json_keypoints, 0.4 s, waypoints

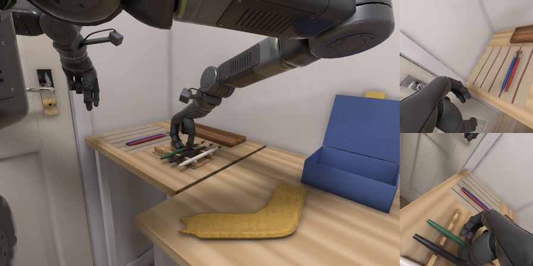R 383 -383 33, 0 0 -100, 79 61 0, 18, tips 15 30 124, 23 64 125, 6 63 125, -9 40 66, -21 39 60. L 431 -127 154, 0 0 -100, -100 -5 0, 38, tips 15 -21 124, 24 -73 125, 6 -73 125, -10 -40 66, -21 -39 60. Base. Camera -242 -285 273, 93 -22 -30, -22 -97 3
{"right": {"points": [382.3, -382.6, 152.9, 367.7, -394.8, 32.8, 398.0, -371.1, 32.9], "thumb": [14.6, 30.0, 124.1], "index": [23.5, 63.7, 125.3], "middle": [5.9, 63.2, 125.3], "ring": [-9.4, 40.3, 65.6], "little": [-20.9, 39.3, 59.8]}, "left": {"points": [431.5, -126.7, 274.2, 402.7, -128.3, 154.2, 460.3, -125.2, 154.2], "thumb": [15.1, -20.6, 124.1], "index": [23.6, -73.5, 125.0], "middle": [6.4, -73.2, 125.2], "ring": [-9.9, -40.0, 66.3], "little": [-21.4, -39.2, 59.8]}, "base": [0.0, 0.0, 0.000]}

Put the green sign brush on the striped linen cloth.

{"right": {"points": [382.4, -382.9, 147.6, 370.4, -392.8, 27.6, 395.2, -373.4, 27.6], "thumb": [14.6, 34.0, 124.1], "index": [23.5, 58.7, 125.3], "middle": [5.9, 58.2, 125.3], "ring": [-9.4, 40.6, 65.1], "little": [-21.2, 39.3, 59.3]}, "left": {"points": [431.5, -126.6, 274.2, 402.6, -128.2, 154.3, 460.3, -125.1, 154.2], "index": [23.5, -73.0, 125.1], "middle": [6.5, -73.2, 125.1], "ring": [-9.9, -40.4, 66.1], "little": [-21.4, -39.4, 59.3]}}
